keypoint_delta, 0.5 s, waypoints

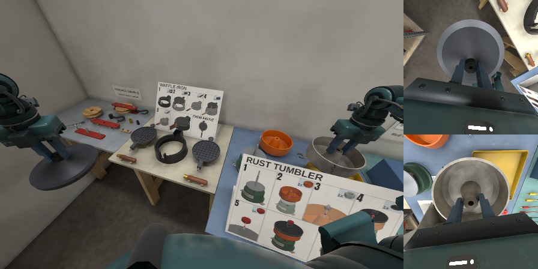R 491 388 359, -1 100 1, 99 1 -11, 37. L -422 325 281, 0 100 1, 96 0 27, 27. Base. Head -16 41. Camera 613, 0 66 76, 100 0 0

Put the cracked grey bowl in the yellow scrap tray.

R600586466537500498462499498 L500499500475501493525501507 B500500500 E500500
